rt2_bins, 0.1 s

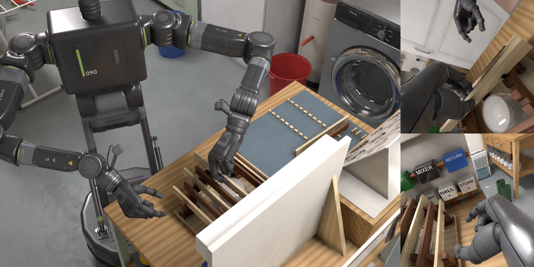R 556 77 1009, 4 82 -57, 100 -5 0, 30, tips 15 16 124, 15 78 126, 7 44 74, -10 40 66, -21 39 60. L 539 277 1047, 35 8 -93, -40 92 -7, 3, tips 15 -39 124, 23 -57 125, 6 -57 124, -10 -43 56, -22 -42 51. Base. Camera 1331 5 2107, -67 17 -72, 27 96 -2

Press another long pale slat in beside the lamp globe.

0 128 128 128 128 128 128 174 128 128 128 128 128 128 128 128 128 128 128 128 128 128 128 128 128 126 128 128 128 253 128 128 128 128 128 128 128 128 128 128 128 128 128 128 128 128 128 128
